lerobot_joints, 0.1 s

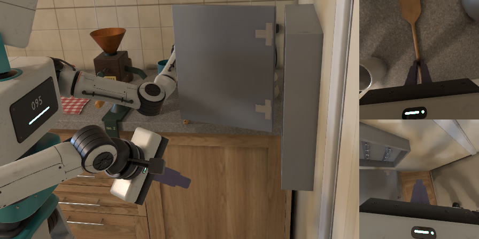R joints 108 62 -99 108 -64 46 -111, 529 -136 195, 38 66 -65, -32 -56 -76, 0. L joints 69 11 71 79 -65 -101 9, 388 628 13, 0 10 -99, 100 2 0, 11. Torso joints 378. Camera 716 -878 689, -22 88 -42, 98 21 -7
{"right_j1.pos": 108.0, "right_j2.pos": 62.0, "right_j3.pos": -99.3, "right_j4.pos": 107.6, "right_j5.pos": -64.5, "right_j6.pos": 46.0, "right_j7.pos": -110.5, "right_grip.pos": 0, "left_j1.pos": 68.7, "left_j2.pos": 10.7, "left_j3.pos": 70.7, "left_j4.pos": 79.3, "left_j5.pos": -65.0, "left_j6.pos": -101.5, "left_j7.pos": 8.5, "left_grip.pos": 8, "t1.pos": 377.8}

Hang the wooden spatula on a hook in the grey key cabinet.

{"right_j1.pos": 108.0, "right_j2.pos": 61.9, "right_j3.pos": -99.3, "right_j4.pos": 107.6, "right_j5.pos": -64.5, "right_j6.pos": 46.0, "right_j7.pos": -110.5, "right_grip.pos": 0, "left_j1.pos": 68.9, "left_j2.pos": 10.7, "left_j3.pos": 70.6, "left_j4.pos": 79.3, "left_j5.pos": -65.2, "left_j6.pos": -101.6, "left_j7.pos": 8.5, "left_grip.pos": 1, "t1.pos": 377.8}
